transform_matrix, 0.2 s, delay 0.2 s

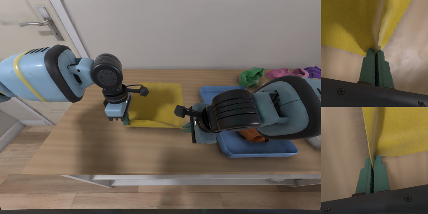R 443 -98 791, 33 24 -91, 94 0 34, 2. L 475 135 795, -7 0 -100, -100 0 7, 2. Base. Head 0 49. Camera 239 0 1149, 66 0 -75, 0 -100 0
right matrix: -0.077 0.940 0.331 0.443 0.971 -0.005 0.238 -0.098 0.226 0.340 -0.913 0.791; gripper: 0.002
left matrix: -0.004 -0.998 -0.069 0.475 -1.000 0.004 0.003 0.135 -0.002 0.069 -0.998 0.795; gripper: 0.002
base: 0.000 0.000 0.000
head: 0.000 0.849

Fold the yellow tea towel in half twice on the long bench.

right matrix: -0.079 0.935 0.345 0.435 0.971 -0.005 0.238 -0.098 0.225 0.354 -0.908 0.786; gripper: 0.004
left matrix: -0.004 -1.000 -0.005 0.471 -1.000 0.004 -0.005 0.135 0.005 0.005 -1.000 0.781; gripper: 0.001
